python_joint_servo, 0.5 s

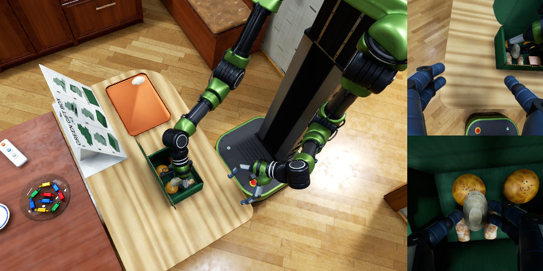R joints -22 29 61 36 -69 103, 628 57 54, 14 0 -99, -1 -100 0, 37, tips 0 -27 145, 12 27 146, -12 28 146. L joints 24 -12 128 57 -97 66, 478 243 204, 64 -10 -76, -7 -100 6, 89, tips 0 54 146, 12 -53 147, -12 -52 147. Torso joints 638. Base. Camera 848 448 1319, -30 -36 -88, -85 53 7
right.servo_j([-0.381, 0.498, 1.060, 0.635, -1.209, 1.789])
right.gripper.move(0.037)
right.move_thumb(0.000, -0.027, 0.145)
right.move_index(0.012, 0.027, 0.146)
right.move_middle(-0.012, 0.028, 0.146)
left.servo_j([0.412, -0.214, 2.235, 0.993, -1.698, 1.150])
left.gripper.move(0.089)
left.move_thumb(0.000, 0.054, 0.146)
left.move_index(0.012, -0.053, 0.147)
left.move_middle(-0.012, -0.052, 0.147)
torso.move(0.638)
base.move(0.000, 0.000, 0.000)

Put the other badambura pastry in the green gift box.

right.servo_j([-0.384, 0.487, 1.161, 0.616, -1.279, 1.847])
right.gripper.move(0.045)
right.move_thumb(0.000, -0.032, 0.146)
right.move_index(0.012, 0.030, 0.146)
right.move_middle(-0.012, 0.030, 0.147)
left.move_middle(-0.012, -0.053, 0.147)
